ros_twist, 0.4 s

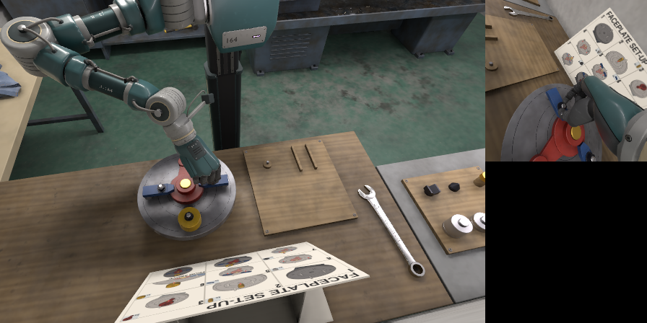R 444 -185 107, -1 0 -100, 90 44 0, 4, tips 16 34 124, 16 61 125, 7 45 62, -10 43 56, -22 42 51. Base. Camera 840 -230 734, -55 19 -82, 30 95 2

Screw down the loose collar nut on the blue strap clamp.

twist: {linear: {x: 0.001, y: 0.001, z: 0.000}, angular: {x: -0.01, y: -0.01, z: -1.78}}
gripper: {position: 0.000}
thumb: {thumb_x: 0.000, thumb_y: 0.000, thumb_z: 0.000}
index: {index_x: 0.000, index_y: 0.000, index_z: 0.000}
middle: {middle_x: 0.000, middle_y: 0.000, middle_z: 0.000}
ring: {ring_x: 0.000, ring_y: 0.000, ring_z: 0.000}
little: {little_x: 0.000, little_y: 0.000, little_z: 0.000}
cmd_vel: {linear: {x: 0.000, y: 0.000}, angular: {z: 0.000}}
